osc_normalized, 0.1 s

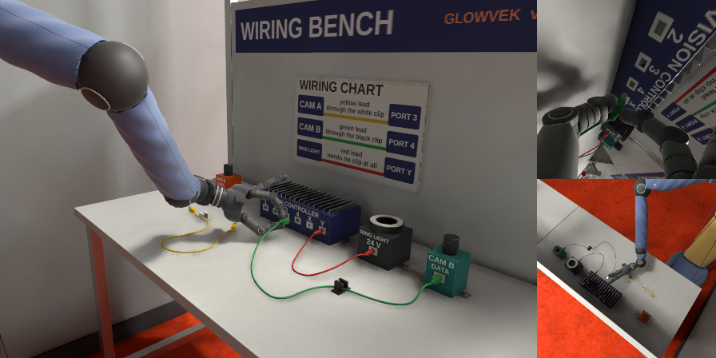R 888 -553 60, 78 -51 -36, 53 23 82, 66, tips 0 -24 178, 15 127 155, -15 1 169. Base. Camera 88 -1428 518, 63 73 -28, 76 -65 1

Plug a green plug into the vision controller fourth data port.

[0.023, 0.002, -0.002, -0.017, 0.005, 0.006, 0.33, 0.000, 0.000, 0.000, 0.000, 0.000, 0.000, 0.000, 0.000, 0.000, 0.000, 0.000, 0.000]
